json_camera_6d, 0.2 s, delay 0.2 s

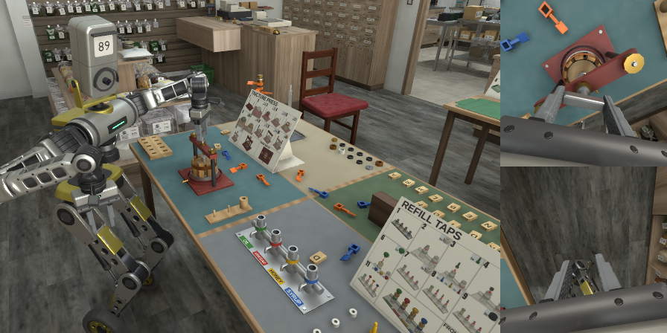R -417 164 1022, 0 88 48, -82 27 -51, 38. L -199 -133 1500, 0 88 48, -23 47 -85, 60. Base. Camera 817, 0 -88 -48
{"right": {"position": [-0.417, 0.164, 1.022], "rotation": [0.575, 0.391, -0.719, -0.818, 0.273, -0.506], "gripper": 0.038}, "left": {"position": [-0.199, -0.133, 1.500], "rotation": [0.973, 0.109, -0.202, -0.230, 0.466, -0.854], "gripper": 0.060}, "base": [0.000, 0.000, 0.000]}

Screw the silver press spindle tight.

{"right": {"position": [-0.418, 0.164, 1.022], "rotation": [0.575, 0.390, -0.719, -0.818, 0.273, -0.506], "gripper": 0.038}, "left": {"position": [-0.199, -0.133, 1.500], "rotation": [0.596, 0.384, -0.706, -0.803, 0.284, -0.524], "gripper": 0.055}, "base": [0.000, 0.000, 0.000]}
